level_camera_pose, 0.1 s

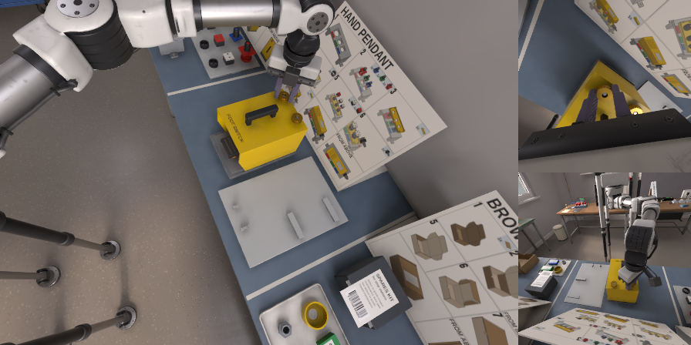R 137 499 447, 0 100 0, 97 0 -25, 27. Base. Camera 652, 13 91 40, 99 -14 0
R534625362500600500597500475027 B500500500

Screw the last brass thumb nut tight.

R534625362501600500570500429000
